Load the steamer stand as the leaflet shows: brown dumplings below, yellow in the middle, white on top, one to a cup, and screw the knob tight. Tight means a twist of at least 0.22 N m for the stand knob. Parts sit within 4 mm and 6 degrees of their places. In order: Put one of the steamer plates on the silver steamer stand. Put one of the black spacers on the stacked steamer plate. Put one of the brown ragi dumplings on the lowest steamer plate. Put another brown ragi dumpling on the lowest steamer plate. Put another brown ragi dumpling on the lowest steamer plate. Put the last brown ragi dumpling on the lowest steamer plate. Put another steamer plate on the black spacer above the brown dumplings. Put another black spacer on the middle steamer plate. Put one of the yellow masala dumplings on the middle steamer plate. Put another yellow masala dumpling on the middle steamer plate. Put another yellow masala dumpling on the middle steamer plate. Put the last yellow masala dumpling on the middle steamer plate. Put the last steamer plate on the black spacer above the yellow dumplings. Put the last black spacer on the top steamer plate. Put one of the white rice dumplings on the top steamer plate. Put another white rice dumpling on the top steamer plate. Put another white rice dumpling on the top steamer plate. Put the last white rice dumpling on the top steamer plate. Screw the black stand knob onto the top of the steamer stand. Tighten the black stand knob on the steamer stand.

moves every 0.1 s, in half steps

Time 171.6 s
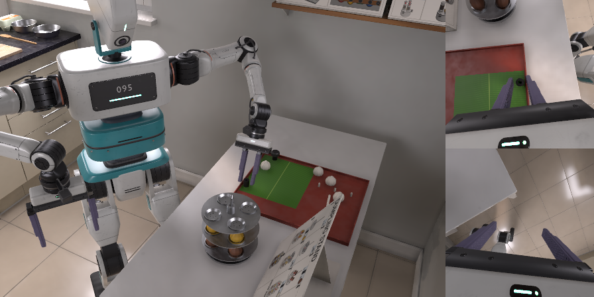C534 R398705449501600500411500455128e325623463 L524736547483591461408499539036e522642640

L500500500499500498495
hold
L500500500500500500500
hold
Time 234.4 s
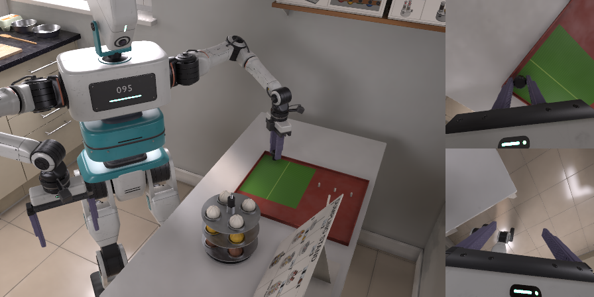C534 R398705449501600500411500455128e325625463 L556736593501600500536499407036e511644648

L500500500500500500497
hold
L500500500500500500497
hold
L500500500500500500497
L500500500500500500497
L500500500500500500497
L500500500500500500497
L500500500500500500497
L500498500500500500497
L500488500500500500497
L500474500500500500497e492504506
Re500496500 L498456501501500502497
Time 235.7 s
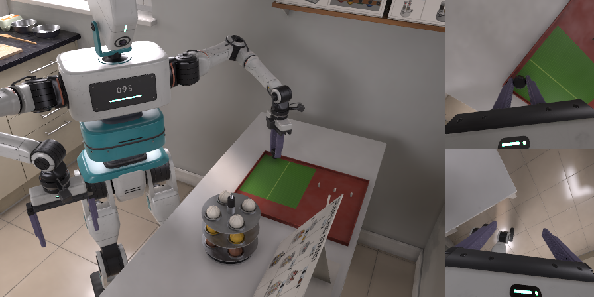C534 R398705449501600500411500455128e325625463 L556733593501600500536499407034e510644649

L498440501501500502497e487498509
L500430500500500500497
L499426496500500500497
L493418480500498500497e505496496
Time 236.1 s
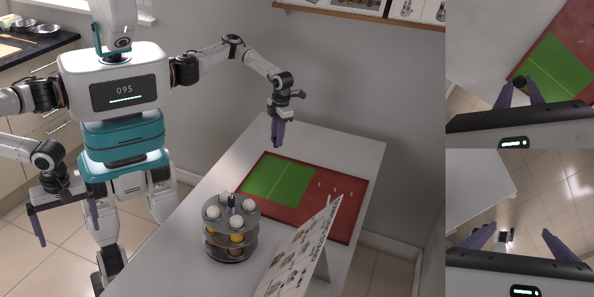C534 R398705449501600500411500455128e325625463 L556721593501600500536499407034e508643650

L486416461501496502497
L477428438501494502497
L469442419501492502497
L463450408500490500497e561500451
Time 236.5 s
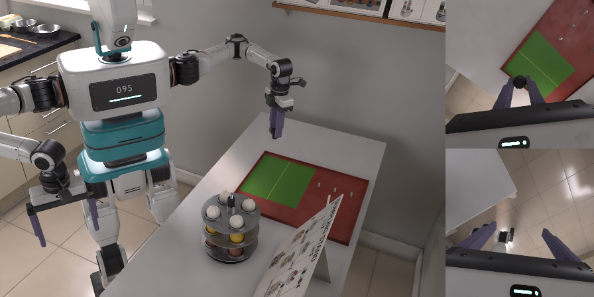C534 R398705449501600500411500455128e325624463 L552704583501600500539500408034e515641646

L461454405500490500497
L461458405498492501497
L462460406498492501497
L462458409498490501500
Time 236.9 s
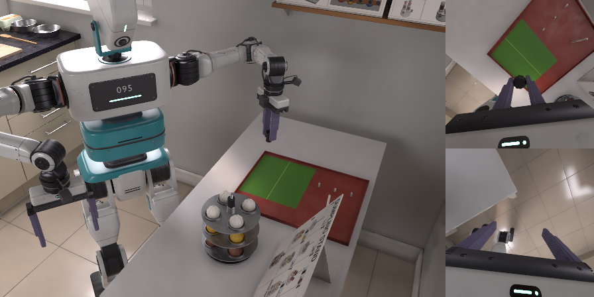C534 R398705449501600500411500455128e325624463 L543693559501600500546500411034e530640631

L462456409500490503497
L463458408501490502497
L465464407500492500500
L464468405497492500497
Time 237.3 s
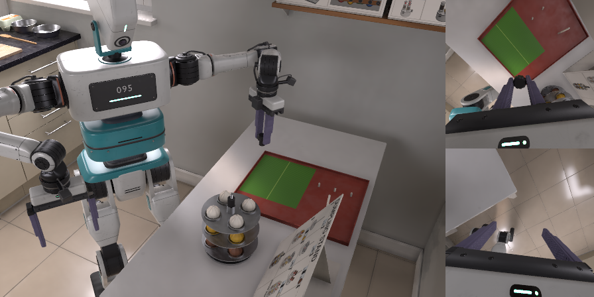C534 R398705448501600500411500455128e325624463 L534684539500600501552500415034e541638610

L461472405498490501500e526480395
L459478402500490500500
L460484400499490498500
L461492402497490500500
